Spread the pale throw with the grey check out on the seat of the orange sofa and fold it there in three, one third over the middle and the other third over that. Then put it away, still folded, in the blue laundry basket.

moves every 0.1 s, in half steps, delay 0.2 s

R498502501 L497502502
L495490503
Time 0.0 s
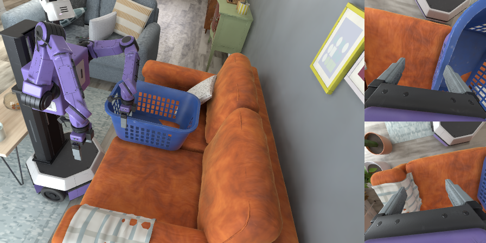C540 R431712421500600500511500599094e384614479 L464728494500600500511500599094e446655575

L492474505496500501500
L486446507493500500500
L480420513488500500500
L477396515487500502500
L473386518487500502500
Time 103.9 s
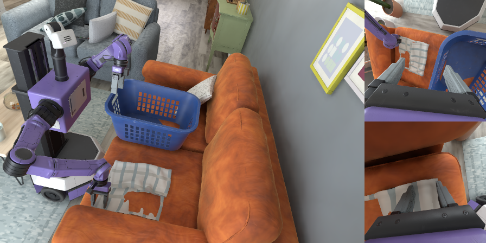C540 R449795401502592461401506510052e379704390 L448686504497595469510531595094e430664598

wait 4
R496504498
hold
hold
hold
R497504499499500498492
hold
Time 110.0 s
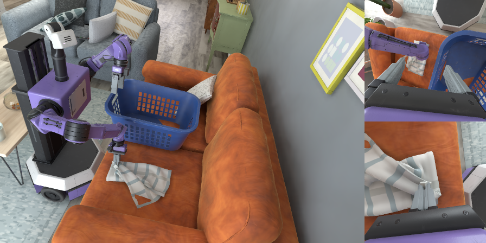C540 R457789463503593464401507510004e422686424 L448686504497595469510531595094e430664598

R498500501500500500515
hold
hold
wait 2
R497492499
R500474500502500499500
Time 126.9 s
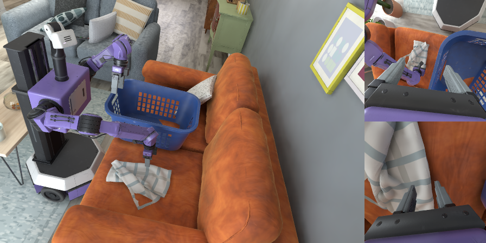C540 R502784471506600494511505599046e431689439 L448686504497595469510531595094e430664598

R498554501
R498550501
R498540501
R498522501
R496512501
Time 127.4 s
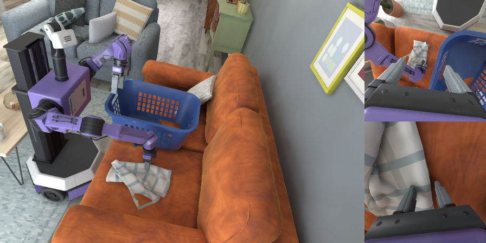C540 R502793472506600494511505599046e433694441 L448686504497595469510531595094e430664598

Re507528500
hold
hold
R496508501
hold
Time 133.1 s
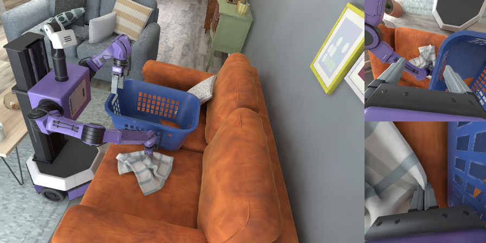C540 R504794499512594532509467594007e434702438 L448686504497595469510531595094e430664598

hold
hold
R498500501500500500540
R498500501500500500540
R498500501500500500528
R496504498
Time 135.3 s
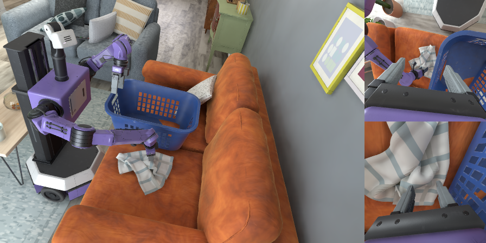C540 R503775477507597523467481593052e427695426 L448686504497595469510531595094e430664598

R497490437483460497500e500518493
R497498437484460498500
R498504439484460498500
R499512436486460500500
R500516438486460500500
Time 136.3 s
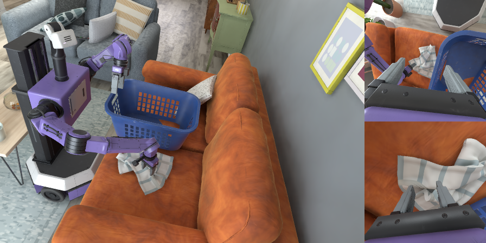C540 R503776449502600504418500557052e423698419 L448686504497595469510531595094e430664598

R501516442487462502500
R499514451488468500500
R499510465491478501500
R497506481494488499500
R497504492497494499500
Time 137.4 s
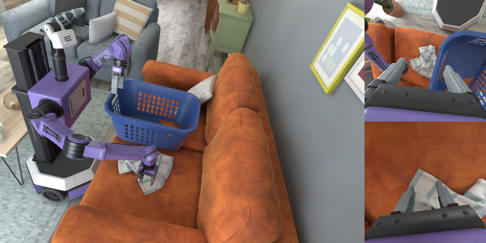C540 R504780435501600493404503528052e422702417 L448686504497595469510531595094e430664598

R510556482492492503500
R507562481492492503500
R506558487494494502500
R502548492e520548527
R498536497
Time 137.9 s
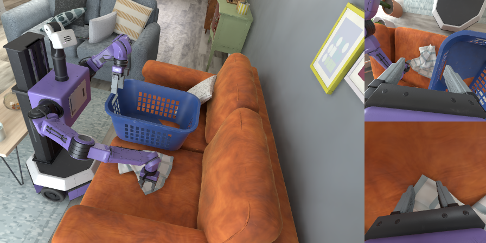C540 R506791431499599489403501522052e426707421 L448686504497595469510531595094e430664598

R496520498500498500500
R496510501
hold
hold
R496506501
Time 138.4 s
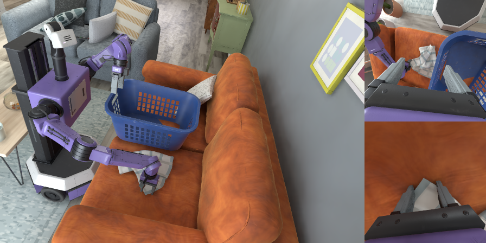C540 R506797431498599488402501521052e428712422 L448686504497595469510531594094e431664598

R496504501499500498500
hold
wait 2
R496504501500500500492
hold
R497504499500500500492
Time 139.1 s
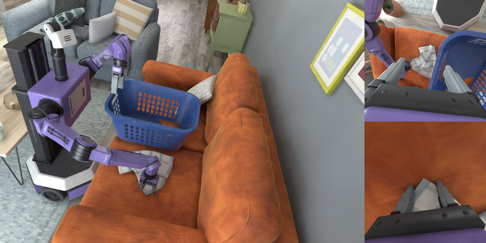C540 R506797431499599488402501521050e428712422 L448686504497595469510531594094e431664598

hold
R497504499499500498492
hold
R497504499499500498492
hold
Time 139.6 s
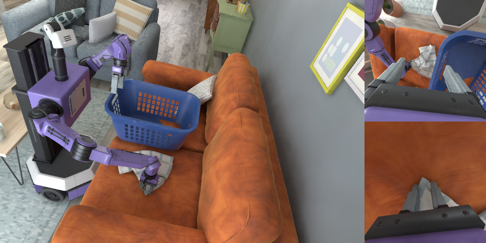C540 R506797431498599488402501521029e428712422 L448686504497595469510531595094e431664598

R496504501500500500492
hold
R494504499500500500494
hold
R496504498500500500497
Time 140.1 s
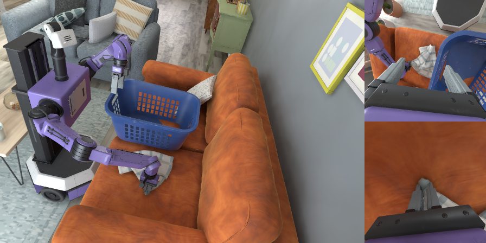C540 R506797431499599488402501521006e428712422 L448686504497595469510531595094e431664598

hold
hold
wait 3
R497488507499502498500
R499470517501502494500
R501446531502504492500
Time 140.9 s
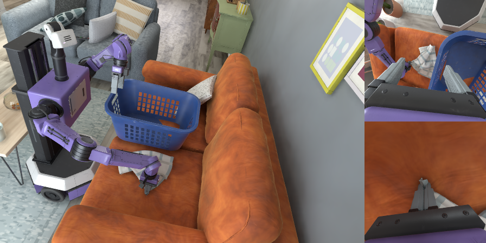C540 R506797431498599489402501521005e428712422 L448686504497595469510531594094e431664598

R500430540504504488500
R502424551506506487500
R506428561506506484500e499474506
R510438574508506480500e504482509
R514450587509508477500e508486516
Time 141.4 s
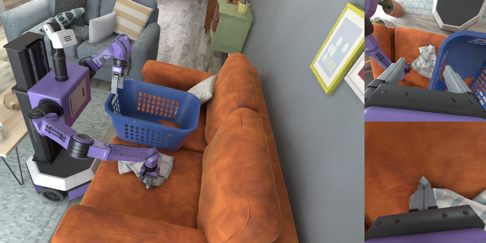C540 R507785437505599490403507524005e425704420 L448686504497595469510531595094e431664598

R517464596511510476500e514490525
R520478599510510475500
R526494598510510475500
R529506596510508475500
R533518591509508477500
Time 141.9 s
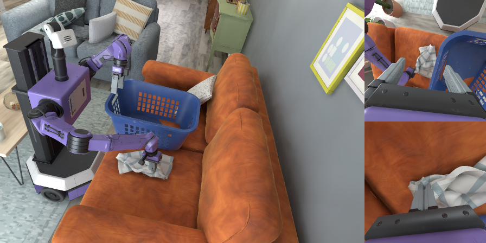C540 R511775456521598496407521531005e425698422 L448686504497595469510531595094e430664598

R534526585509506477500e535532554
R539532575508506480500
R543536563507506481500
R550538544505504485500
R552540525504504488500
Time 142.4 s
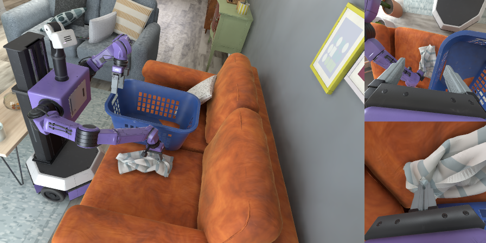C540 R519779476537593500414534538005e431699431 L448686504497595469510531595094e430664598

R549536509
R539530498
R523518495
R508508495501500497500
hold
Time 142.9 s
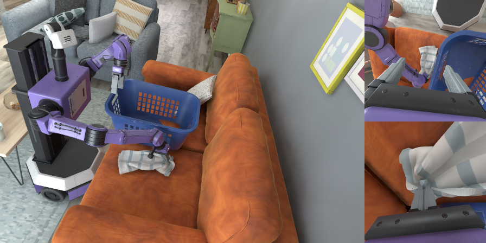C540 R531786482543590502417538541005e436708442 L448686504497595469510531595094e430664598

R496500498
hold
hold
R496500501499502498540
R496500501499502498540
R496500501500500500540
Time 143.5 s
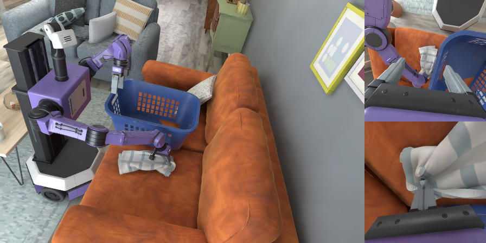C540 R532788481544590502418539541005e436709442 L448686504497595469510531595094e430664598

R497500499500500500540
hold
hold
hold
hold
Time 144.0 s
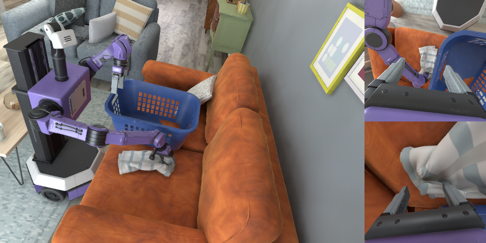C540 R532788481544590502418539542080e436709443 L448686504497595469510531595094e430664598

hold
hold
R492490498
R486476497503500501500
R477454494504504502500
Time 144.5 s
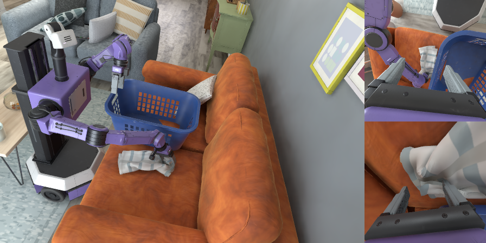C540 R532788481544590502418539542080e436709443 L448686504497595469510531595094e430664598

R467434490508508505500e490474473
R454428487508516509500e483468466
R440438484512526514500
R430454484512532518500
R427466483511536521500
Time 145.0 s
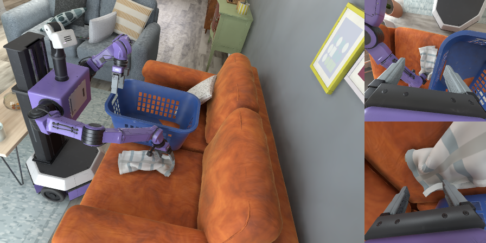C540 R527777480542591503419536547081e433702436 L448686504497595469510531594094e431664598

R427470483511536521500
R427472483511536521500e485480481
R426472486511536521500e484484479
R426474486510536522500
R427474488510536522500
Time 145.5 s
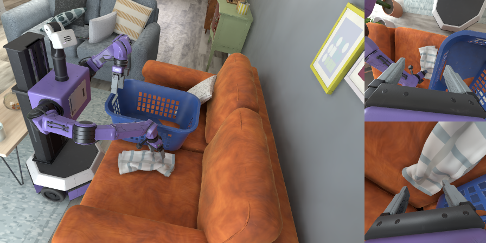C540 R512768477530595503431520569081e427692428 L448686504497595469510531594094e430664598

R429478489507536522500
R430480491507536522500
R431484493505538523500e491488497
R432488494504538524500e494490499
R431492497501538523500e498490504
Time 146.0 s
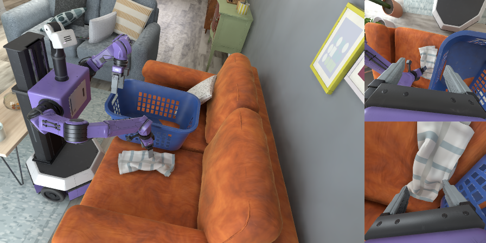C540 R497763474516599504450505587081e421685423 L448686504497595469510531595094e431664598

R434494498499536524500
R433496501499536524500
R433496501499536524500
R433496501498536523500
R436496501498536523500e500494507
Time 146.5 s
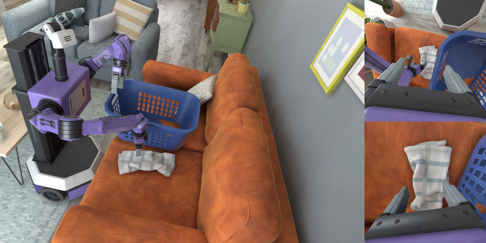C540 R482761474500600503477497597081e417680422 L448687504497595469510531595094e431664598

R439494502498534523500e501496504
R446496502499530520500
R456498502499524517500
R469500501499516510500
R483500499499508506500
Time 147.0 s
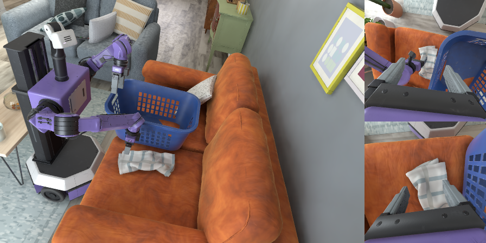C540 R469759474484599505504496600081e414676421 L448686504497595469510531595094e430664598

hold
hold
hold
R500504500502494499492
R498508501502486499500
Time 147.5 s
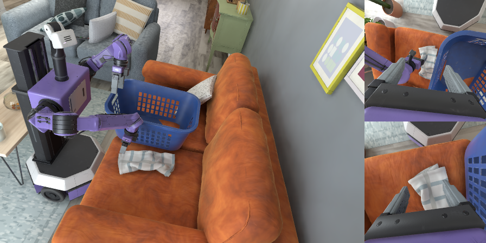C540 R465759474480598505511497599081e413675421 L448686504497595469510531595094e431664598

R498512501502476496492
R498516501501468494492
R500520500500462493492
R498522501500458493492e521530499
R498522501503458493492e519532497
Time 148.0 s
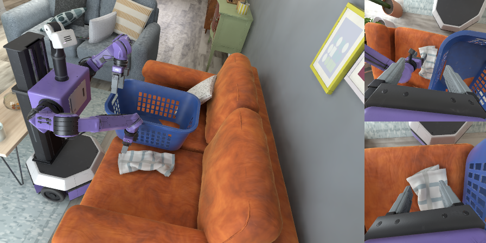C540 R466761474481598504496495600060e414676421 L448686504497595469510531595094e431664598

R498522501503458493500e517530496
R498522501503458493500e516526499
R498522501502458492500e516526499
R500522500502458492500e516526499
R500520500502458492500e513526498
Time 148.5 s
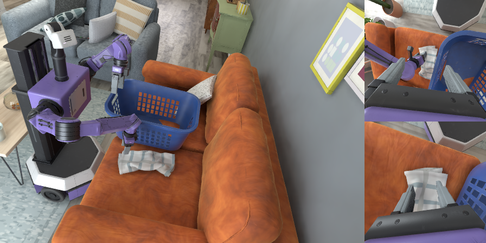C540 R466766475486599500463495593052e416681419 L448686504497595469510531595094e430664598

R498522501501458494500e513526498
R498520501501458494500e513528498
R499522503502458492500
R499522503502458492500
R499522503502458492500
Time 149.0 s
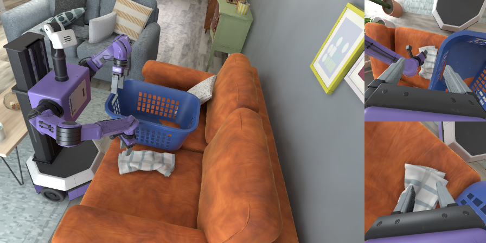C540 R466770475492600497435497576052e417685417 L448686504497595469510531595094e430664598

R499520503503458493500
R499520503503458493500
R499522503503458493500e510532493
R498522501502456492500e507530493
R498522501502456492500e507532493
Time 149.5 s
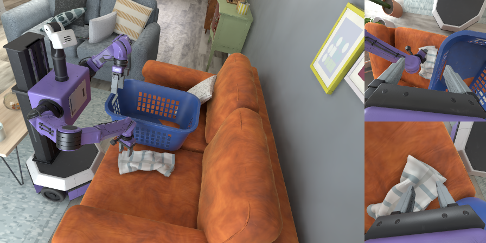C540 R467775475498600497414500550052e417689415 L448686504497595469510531595094e430664598

R499522503502458492500e507530496
R501528504500458493500e511532498
R499540506500458493500e513534501
R497552507498458494500e518540505
R498564508498462494500e520542508
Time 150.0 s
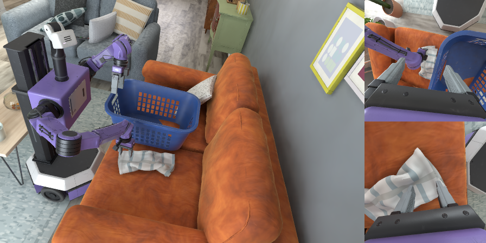C540 R467780476504600499402505519052e417695413 L448686504497595469510531595094e430664598

R500568507498468494500e522546512
R499562506499478496500e519540511
R498548504e515536509
R498528501e511520510
R498514501e508510509
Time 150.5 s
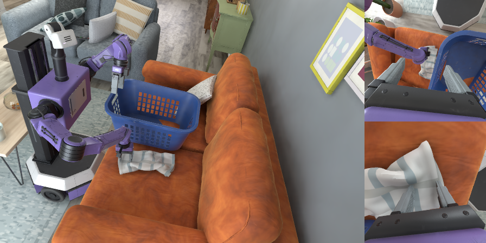C540 R467794477508600499401508494052e420702413 L448686504497595469510531595094e430664598

Re507508507
hold
R497502499
hold
R497506499
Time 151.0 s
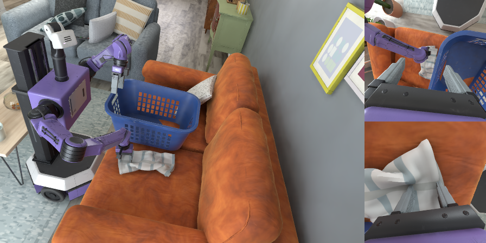C540 R467796478509600499401509494052e420704414 L448686504497595469510531595094e430664598

R497508499
hold
R497506499
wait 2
R497506499500500500492
hold
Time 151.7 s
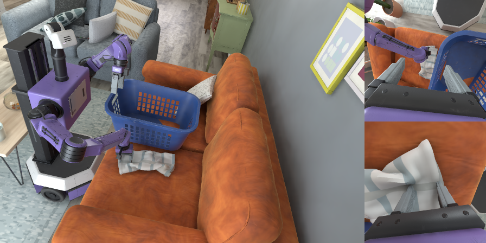C540 R467797478509600499401509494052e420704414 L448686504497595469510531595094e430664598

R497506499498500501492
hold
R497504499500500500492
hold
R497506499500500500492
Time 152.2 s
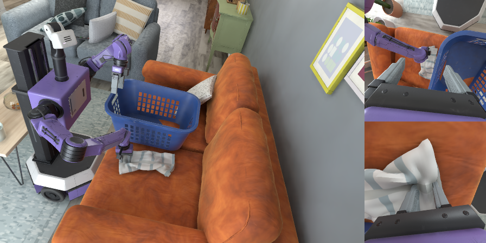C540 R467797478509600499401509493029e421704414 L448686504497595469510531595094e430665598

hold
R497506499498500501492
hold
R497504499501500502493
hold
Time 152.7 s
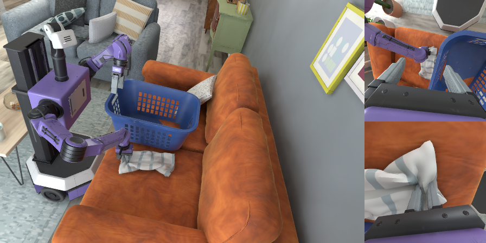C540 R467797478509600499401509493015e421704414 L448686504497595469510531595094e430664598

hold
hold
R497506499500500500495
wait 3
R499488498
R502468499
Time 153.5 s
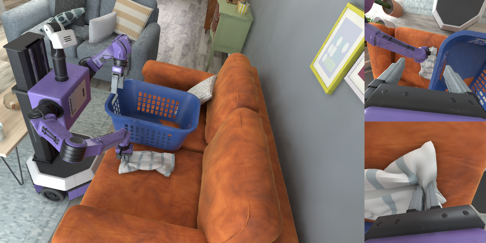C540 R467797478509600500401509493011e421704414 L448686504497595469510531595094e430664598

R507444496499502498500
R511428495e493476497
R514418493499504496500e490474495
R518416491498506494500e488470496
R516426492500506493500e490474499
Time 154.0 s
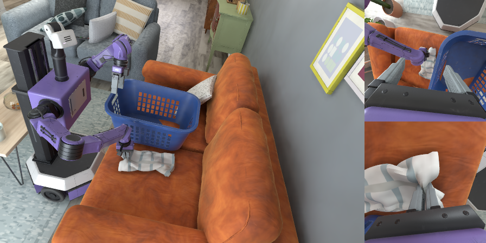C540 R469786477510600499401510494011e419700413 L448686504497595469510531595094e430664598

R514440493
R507466496501502497500
R503484498
hold
hold
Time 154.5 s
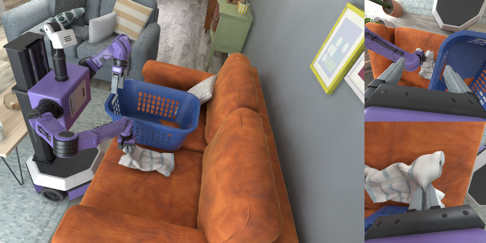C540 R472773475513599499401513497011e415694411 L448686504497595469510531595094e430664598

hold
R497502499
R499496498499502498500 L499502510500498500500
R503486498 L506502527499494503500
R509468496499502496500 L514500555496486505500
R516450495499502496500 L525498582495478508500
R522434493499504496500 L533498605495474510500
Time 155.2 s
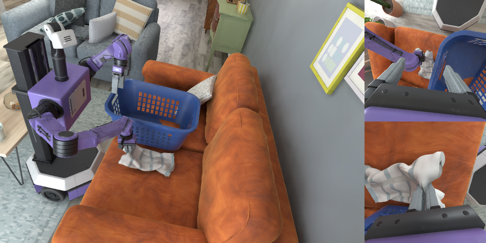C540 R472772475514599499401514497011e415693411 L449687506497595469509531595094e430665600

R525424491498504494500e500484507 L536498617495472510500
R527418490500504493500 L537498622493470512500
R527416490500504493500 L538498623493468512500
R525416491500504493500 L535498623496468512500
R522414493500504493500 L534500626496468512500
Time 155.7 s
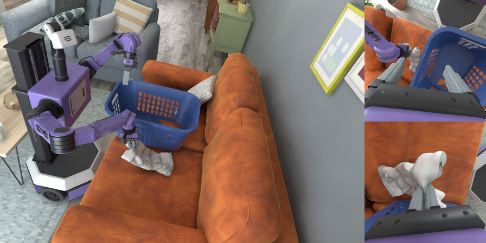C540 R478757473518598498402518499010e412688411 L456686528496593464488536593094e426671618

R520414494499504491500 L532502625496468512500
R517412493499504491500e500478514 L528502627494468513500
R516412495499504491500e503482515 L524502628494468513500
R513412494501504490500 L519502628494468513500
R512412497501504490500 L517504628496468512500
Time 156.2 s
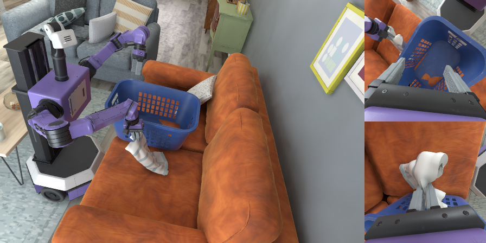C540 R483738472523597498403523502010e409681412 L464686556497591458462537585094e418679634

R511412498500504488500 L511504629496468512500
R507412500500504488500 L509504630496466512500
R506410498500504488500 L507506632494466513500
R506412498501504490500e504480521 L508506629494466513500
R506418498501504490500e507484522 L506506625496468512500
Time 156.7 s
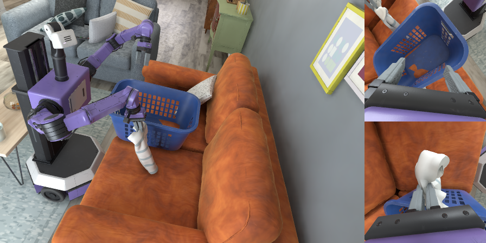C540 R486718471530595497405530504010e406675415 L469686584499588453439536570094e408687645

R504432499499504491500 L505504609497472509500
R502448499 L502504587497478507500
R500468500499502496500 L501502557499486506500
R499484498 L500502529
R499496498
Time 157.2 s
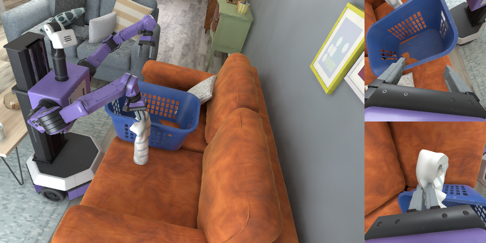C540 R488701471536593496407536506010e404669418 L471687610503586449422533553094e401693649

hold
L496500501
R497500502501500497500
hold
R497500499
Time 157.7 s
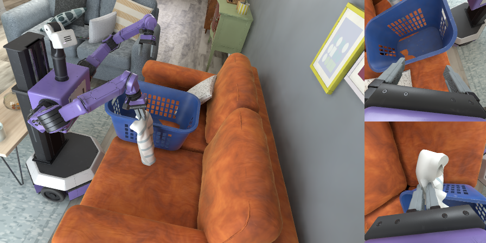C540 R488699470537593496407537507010e404668419 L471687613503586449420532550094e401692649

hold
hold
hold
L497500502
hold
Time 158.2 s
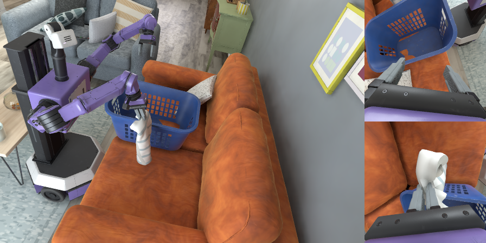C540 R488699470537593496408538507010e404669418 L471687613503586450420532550094e401692649

hold
L496500501
hold
hold
L496500501
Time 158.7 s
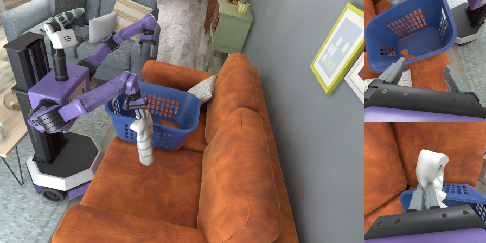C540 R488699470537593496408538507010e404669418 L471687614503586450420532550094e401692649

R496496501 L496494501
R496484501e517490508 L496484501e514476493
R497470499e517476508 L496470501e514462493
R497456499e517460508 L497458502e514448493
R497446499e515454512 L497446502e513438491
